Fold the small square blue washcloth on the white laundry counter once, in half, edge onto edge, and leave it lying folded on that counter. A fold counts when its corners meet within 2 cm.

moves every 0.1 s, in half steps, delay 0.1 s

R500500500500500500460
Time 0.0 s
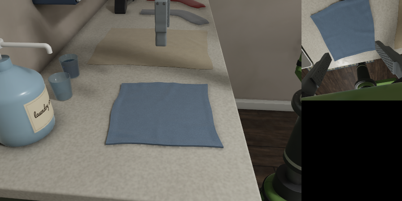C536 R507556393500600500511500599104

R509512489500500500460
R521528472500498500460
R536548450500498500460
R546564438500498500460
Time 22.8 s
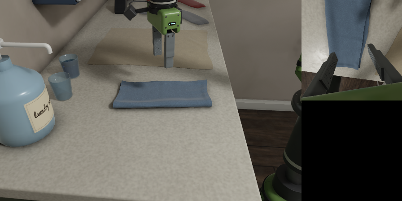C536 R511581409500600500469500595070

R595478485500532497500
R581486490500532497500
R562492494501532499500
R535496497500522500500
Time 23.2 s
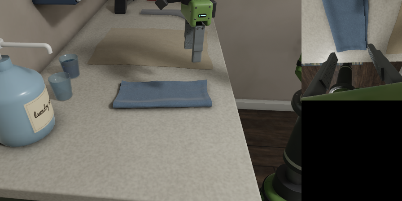C536 R529576406500600500491500600070

hold
R501500501499500499500
R500502500
hold
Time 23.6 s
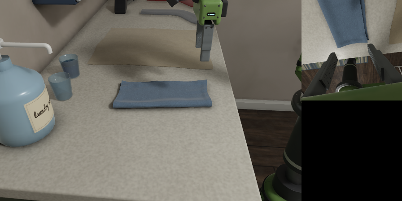C536 R533576406500600500501500600070

hold
hold
hold
hold
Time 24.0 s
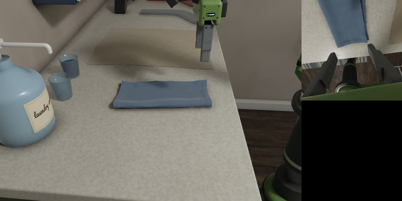C536 R533576406501600500500500600070

hold
hold
hold
hold
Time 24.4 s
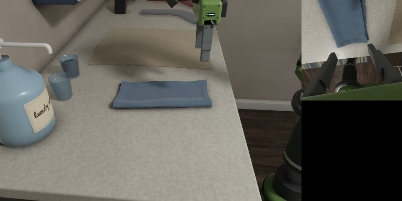C536 R533576406501600500500500600070

done
